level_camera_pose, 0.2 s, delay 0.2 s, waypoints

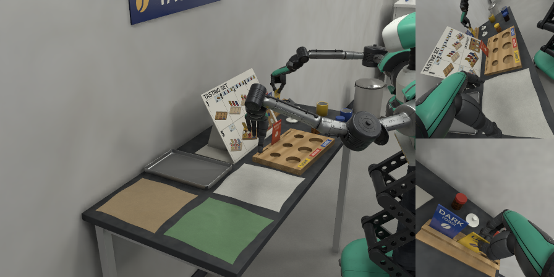R 323 746 2151, -4 100 3, -85 -5 53, 0, tips 15 38 124, 23 51 125, 6 51 125, -10 41 61, -21 40 55. L 160 654 1374, 0 100 0, -16 0 -99, 96, tips 15 12 123, 21 -106 124, 4 -106 125, -13 -107 122, -28 -104 102. Base. Camera 1676, -1 42 91, 100 3 0
R581687788496600503415495553000t500500500i500500500m500500500r500500500l500500500 L540664593500600500484500401096t500500500i500500500m500500500r500500500l500500500 B500500500

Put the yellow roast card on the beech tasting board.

R581681788t501512496i499495498m500494497r500500496l500500497 L540663594500600500485500401096
